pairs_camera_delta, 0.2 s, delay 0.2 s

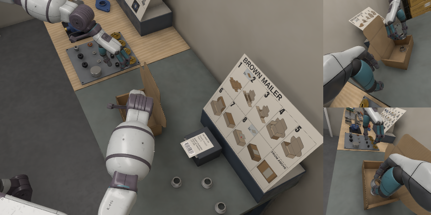R -122 24 1304, -20 56 81, 15 -80 59, 26, tips 21 35 153, 30 79 155, 5 83 154. L -208 -196 1433, 12 62 77, -91 -23 33, 48, tips 21 -23 153, 30 -92 155, 6 -93 155. Base. Camera 1201, 0 -59 -81

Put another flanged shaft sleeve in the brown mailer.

R: position x=-6 y=-8 z=+77 rotation rx=+0.4 ry=+0.3 rz=-0.1 grip=-14 thumb thumb_x=+1 thumb_y=+10 thumb_z=-3 index index_x=-1 index_y=-6 index_z=-1 middle middle_x=+0 middle_y=-3 middle_z=-1 | L: position x=+0 y=+0 z=+0 rotation rx=+0.0 ry=+0.1 rz=-0.1 grip=+1 thumb thumb_x=+0 thumb_y=+0 thumb_z=+0 index index_x=+0 index_y=+0 index_z=+0 middle middle_x=+0 middle_y=+1 middle_z=+0 | base forward=+0 left=+0 turn_left=+0.0
